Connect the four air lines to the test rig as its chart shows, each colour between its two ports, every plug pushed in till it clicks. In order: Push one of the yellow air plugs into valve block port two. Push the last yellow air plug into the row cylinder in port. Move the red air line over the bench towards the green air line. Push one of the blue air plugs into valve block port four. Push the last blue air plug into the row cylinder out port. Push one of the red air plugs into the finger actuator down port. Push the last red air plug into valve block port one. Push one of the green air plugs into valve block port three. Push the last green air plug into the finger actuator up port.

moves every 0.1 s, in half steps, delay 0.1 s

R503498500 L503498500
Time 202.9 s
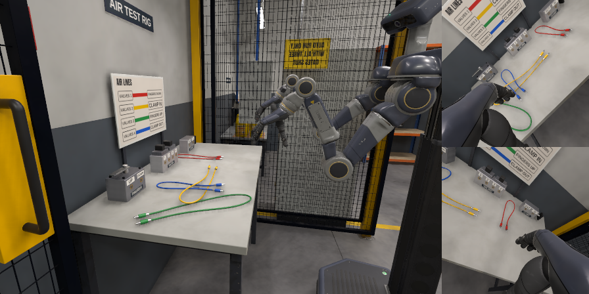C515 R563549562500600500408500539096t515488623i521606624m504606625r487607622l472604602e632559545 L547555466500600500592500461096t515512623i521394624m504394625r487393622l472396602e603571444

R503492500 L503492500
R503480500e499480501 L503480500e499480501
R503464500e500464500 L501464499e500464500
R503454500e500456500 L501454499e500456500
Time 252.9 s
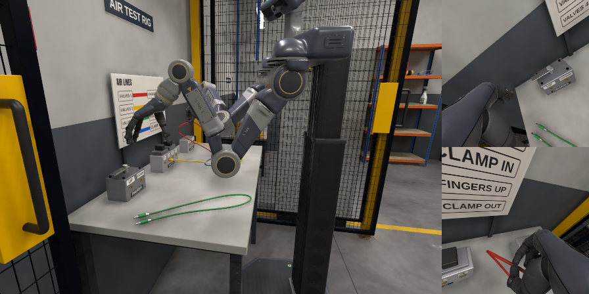C515 R455553583481597488445500583000t518537607i519551609m507544566r490541559l479540553e503543506 L444544430500600500600500491096t515512623i521394624m504394625r487393622l472396602e504560427

R549392485506476492500m500501498r500501498l500501498e455440525
R545394475506472492500e456424514
R540398461506466492500m500501499r499501499e460394483
R531410442506458492500e476380454
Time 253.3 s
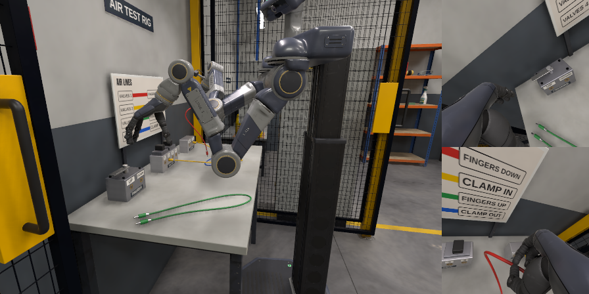C515 R466529579489599490430499572000t518537607i519551609m507545563r490542556l478541551e493530509 L444544431500600500600500491096t515512623i521394624m504394625r487393622l472396602e504560427

R520428424506454495500e500388435
R506454413504450496500e522406420
R494474405503450497500e540418414
R484488403501450499500e555426415
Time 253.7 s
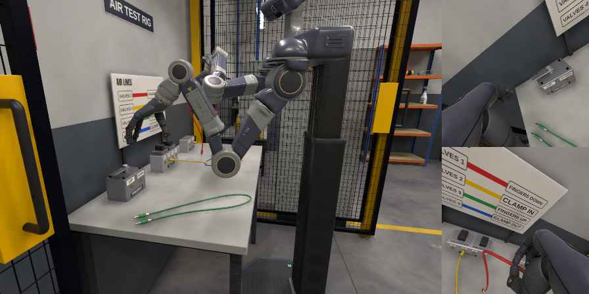C515 R469516562495599491410500543000t518538607i519552609m507545563r489542556l478542551e492506496 L444544430500600500600500491096t515512623i521394624m504394625r487393622l472396602e504560427

R481498403499450499500e561428425
R478502406499450499500e562434437
R474502410500450500500e549462455
R474502413500452500500e526500476
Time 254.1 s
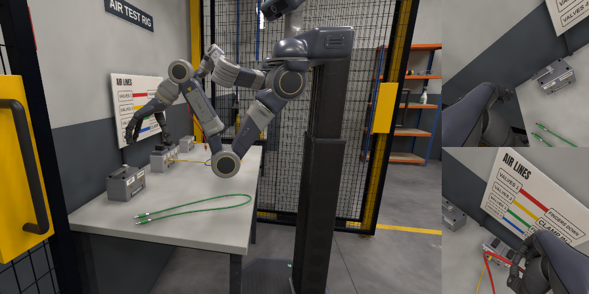C515 R464516540500600490400500506000t518538607i519552609m507545563r489542556l478542551e505490479 L444544430500600500600500491096t515512623i521394624m504394625r487393622l472396602e504561427

R474502415499452501500
R474500418499452501500
R475500423499452501500
R479500433500458500500
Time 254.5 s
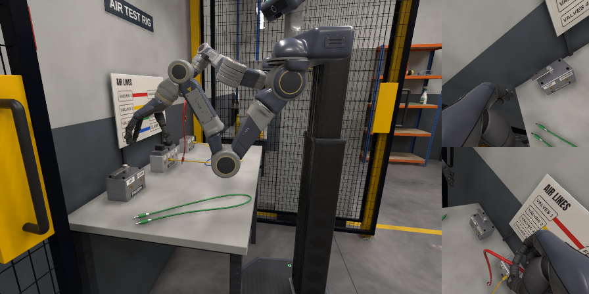C515 R458516522503600491405500469000t518538607i519552609m507545563r489542556l478542551e511490474 L444544430500600500600500491096t515512623i521394624m504394625r487393622l472396602e504560427

R481500447500466500500
R485500463499474501500
R491500476499482501500
R496498490
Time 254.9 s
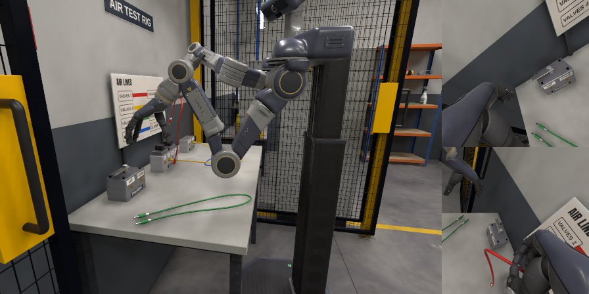C515 R453517511506599492415501447000t519538607i519552609m507545563r489542556l478542551e512490473 L444544430500600500600500491096t515512623i521394624m504394625r487393622l472396602e504560427

R501498499
hold
hold
hold
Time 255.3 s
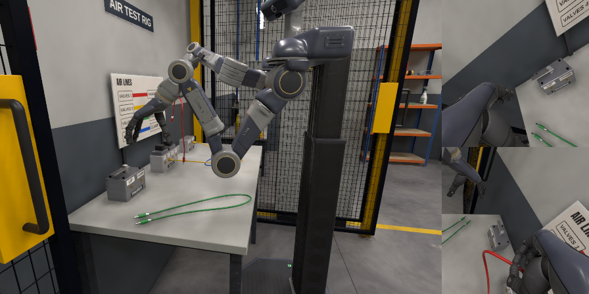C515 R453517510506599492416500446000t519538607i519552609m507545563r489542556l478542551e512490473 L444544430500600500600500491096t515512623i521394624m504394625r487393622l472396602e504560427

hold
R504500504
hold
R504500504
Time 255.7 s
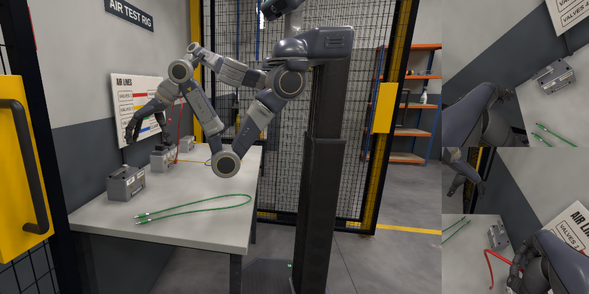C515 R453517510506599492416500446000t519538607i519552609m507545563r489542556l478542551e512490473 L444544430500600500600500491096t515512623i521394624m504394625r487393622l472396602e504560427

hold
hold
hold
hold
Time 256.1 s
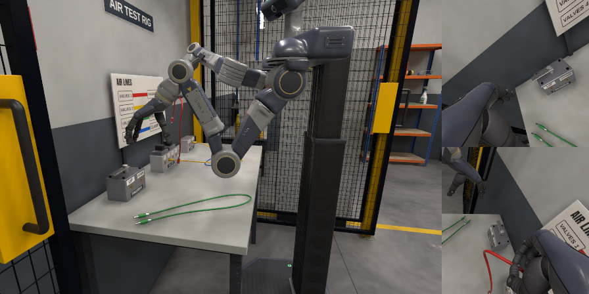C515 R453517510506599492416500446000t519538607i519552609m507545563r489542556l478542551e512490474 L444544430500600500600500491096t515512623i521394624m504394625r487393622l472396602e504560427

hold
hold
hold
hold
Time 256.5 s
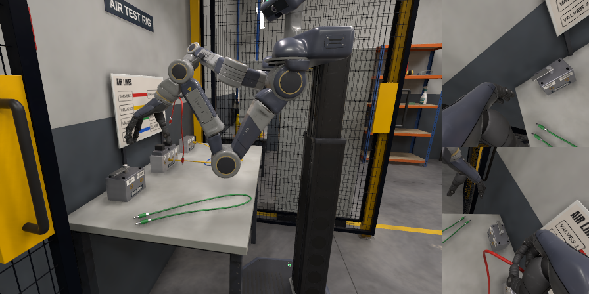C515 R453517510506599492416500446000t519538607i519552609m507545563r489542556l478542551e512490474 L444544430500600500600500491096t515512623i521394624m504394625r487393622l472396602e504560427

hold
hold
hold
hold
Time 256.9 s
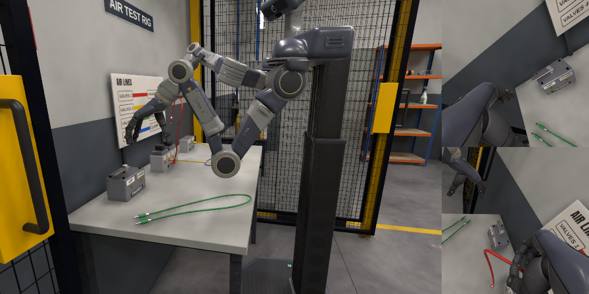C515 R453517510506599492416500446000t519538607i519552609m507545563r489542556l478542551e512490474 L444544430500600500600500491096t515512623i521394624m504394625r487393622l472396602e504560427

hold
hold
hold
hold
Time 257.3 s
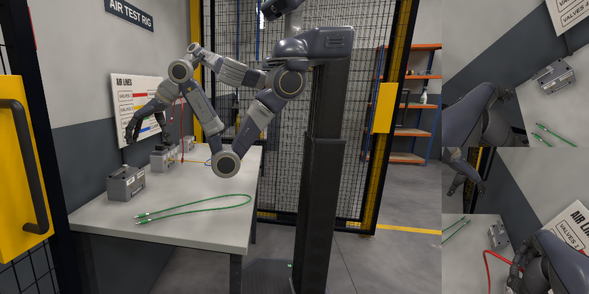C515 R453517510506599492416500446000t519538607i519552609m507545563r489542556l478542551e512490474 L444544430500600500600500491096t515512623i521394624m504394625r487393622l472396602e504560427

hold
hold
hold
hold
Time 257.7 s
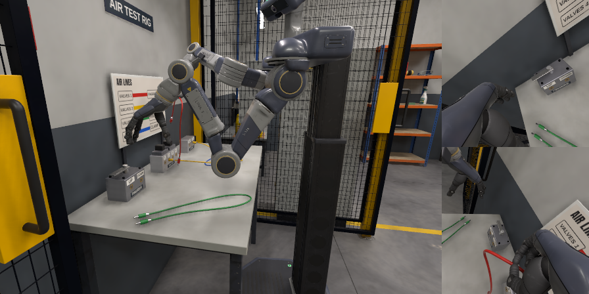C515 R453517510506599492416500446000t519538607i519552609m507545563r489542556l478542551e512490474 L444544430500600500600500491096t515512623i521394624m504394625r487393622l472396602e504560427

hold
hold
hold
hold
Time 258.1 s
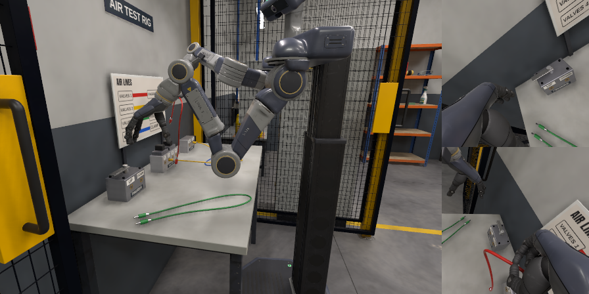C515 R453517510506599492416500446000t519538607i519552609m507545563r489542556l478542551e512490474 L444544430500600500600500491096t515512623i521394624m504394625r487393622l472396602e504560427

hold
hold
hold
hold
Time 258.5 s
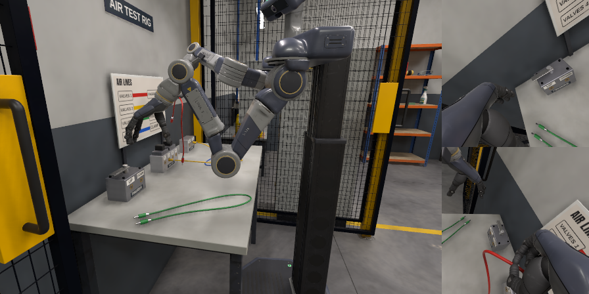C515 R453517510506599492416500446000t519538607i519552609m507545563r489542556l478542551e512490474 L444544430500600500600500491096t515512623i521394624m504394625r487393622l472396602e504560427

hold
hold
hold
hold
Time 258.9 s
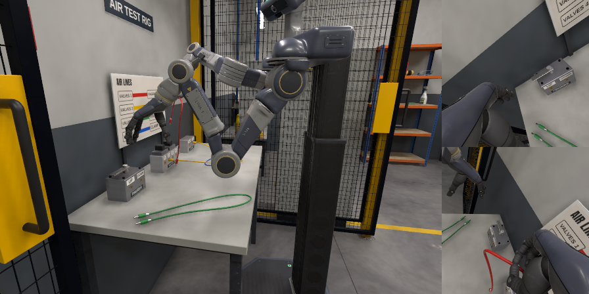C515 R453517510506599492416500446000t519538607i519552609m507545563r489542556l478542551e512490474 L444544430500600500600500491096t515512623i521394624m504394625r487393622l472396602e504560427

hold
hold
hold
hold
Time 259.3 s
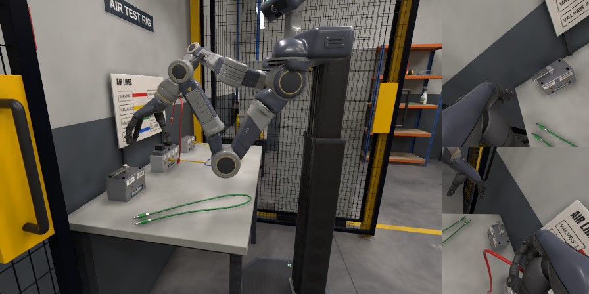C515 R453517510506599492416500446000t519538607i519552609m507545563r489542556l478542551e512490474 L444544430500600500600500491096t515512623i521394624m504394625r487393622l472396602e504560427

hold
hold
hold
hold
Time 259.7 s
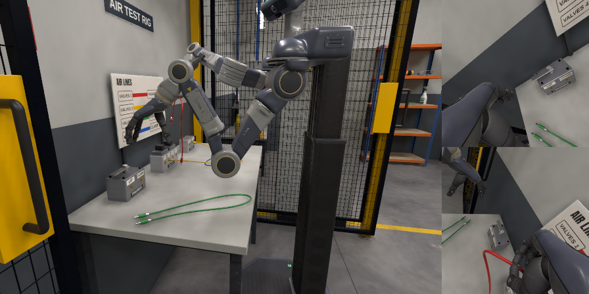C515 R453517510506599492416500446000t519538607i519552609m507545563r489542556l478542551e512490474 L444544430500600500600500491096t515512623i521394624m504394625r487393622l472396602e504560427

hold
hold
hold
hold
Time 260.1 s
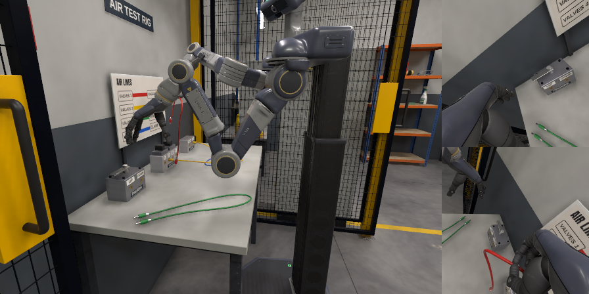C515 R453517510506599492416500446000t519538607i519552609m507545563r489542556l478542551e512490474 L444544430500600500600500491096t515512623i521394624m504394625r487393622l472396602e504560427

hold
hold
hold
hold
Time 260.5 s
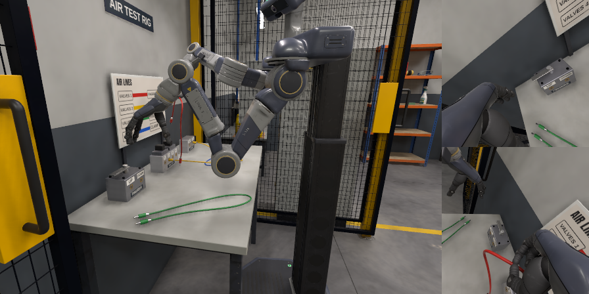C515 R453517510506599492416500446000t519538607i519552609m507545563r489542556l478542551e512490474 L444544430500600500600500491096t515512623i521394624m504394625r487393622l472396602e504560427

hold
hold
hold
hold
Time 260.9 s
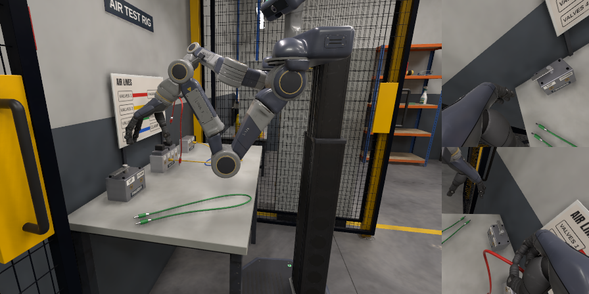C515 R453517510506599492416500446000t519538607i519552609m507545563r489542556l478542551e512490474 L444544430500600500600500491096t515512623i521394624m504394625r487393622l472396602e504560427

hold
hold
hold
R502504490e507496496
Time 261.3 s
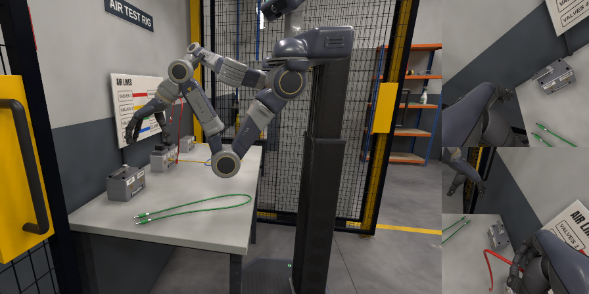C515 R453517510506599492416500446000t519538607i519552609m507545563r489542556l478542551e512490474 L444544430500600500600500491096t515512623i521394624m504394625r487393622l472396602e504560427

R501510477500502500500e519500485
R504520461500504500500
R511532449499504501500e544516468
R519548441497504500500e557518464
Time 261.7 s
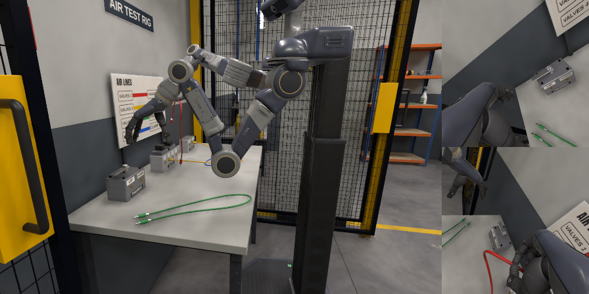C515 R453521504506599491415500447000t519538607i519552609m507545563r489542556l478542551e516491470 L444544430500600500600500491096t515512623i521394624m504394625r487393622l472396602e504560427

R528560439497504500500
R539568448499502499500
R547570457496502498500
R552572465496500498500e562540479
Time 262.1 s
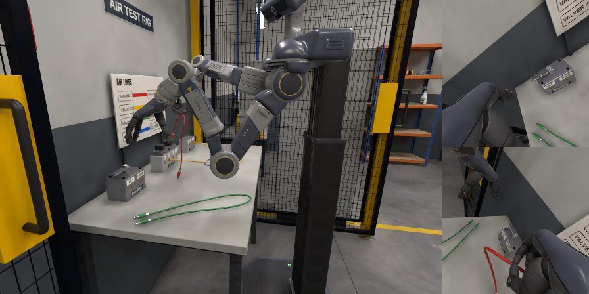C515 R460534491506599489414500449000t519538607i519552609m507545563r489542556l478542551e529498462 L444544430500600500600500491096t515512623i521394624m504394625r487393622l472396602e503561427

R555574468496500498500e566534483
R555574471494500497500e560532488
R555572474494500497500
R553572475494498497500
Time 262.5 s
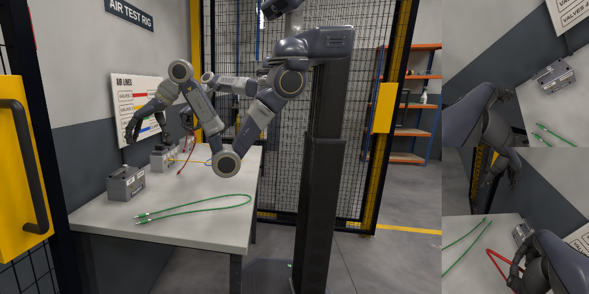C515 R472551484508599485414500449000t519538607i519552609m507545563r489542556l478542551e544507458 L444545430500600500600500491096t515512623i521394624m504394625r487393622l472396602e504560427

R553572475
R555576477494500497500e564530501
R556576478494500497500e556520505
R553578481494500497500
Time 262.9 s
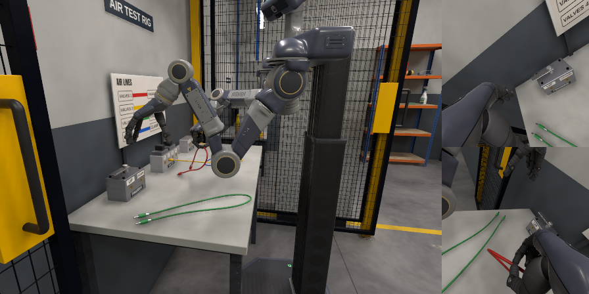C515 R483568478511598481414499449000t519538607i519552609m507545563r489542556l478542551e558515458 L444544430500600500600500491096t515512623i521394624m504394625r487393622l472396602e504560427

R550582484494500497500
R547582484494500497500e529510508
R545584483494500497500e513488499
R542584483494500497500e497486497
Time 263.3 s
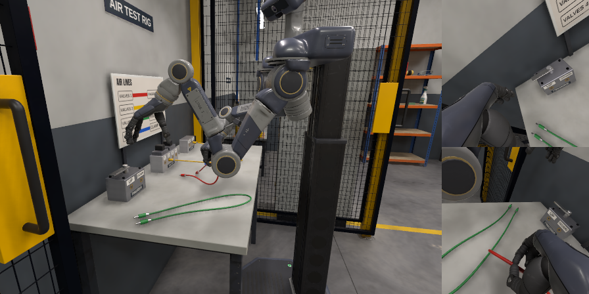C515 R494586473513596477414499449000t519538607i519551609m507545563r489542556l478542551e568519460 L444544430500600500600500491096t515512623i521394624m504394625r487393622l472396602e504560427

R537582487e499504501
R531574493499500499500e498516504
R524562497e487510501
R516544499e482506501
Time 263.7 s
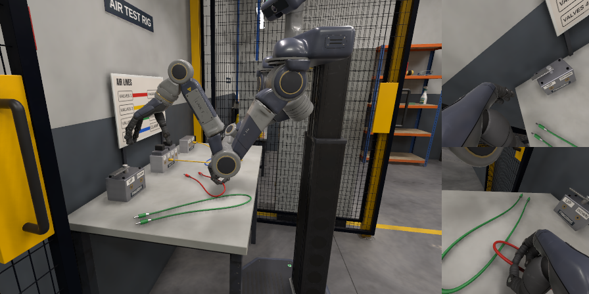C515 R501603471515596475414500449000t519538607i519552609m507545563r489542556l478542551e568519460 L444544430500600500600500491096t515512623i521394624m504394625r487393622l472396602e504560427

R510528499
R506514500500500500500
hold
hold
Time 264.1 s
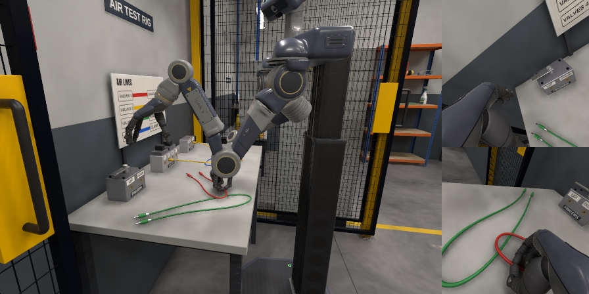C515 R503609470515596475414500449000t519538607i519552609m507545563r489542556l478542551e567520460 L444544430500600500600500491096t515512623i521394624m504394625r487393622l472396602e504560427

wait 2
Ri506478481
Rt501515492i503488490m500500502r500500502l500499501
Rt498493503i498510502m499499504r500499504l500499503
Rt496478506i496527505m499499509r500499506l501497506
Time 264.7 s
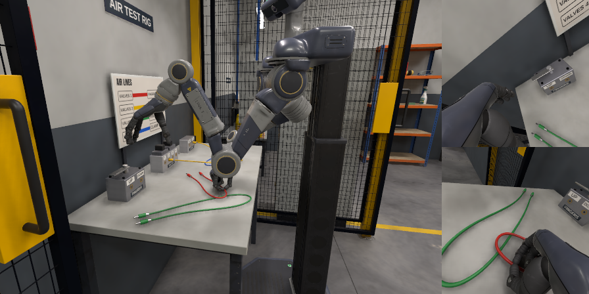C515 R503609470515596475414500449000t518538607i519552609m507545564r490542557l478541552e567521460 L444544430500600500600500491096t515512623i521394624m504394625r487393622l472396602e504560427

Rt495473505i496531504m500499505l501498507
Rm500500506
Rt499491500i499508500m500500504r500500502
Rt501498500i500501500r500500502
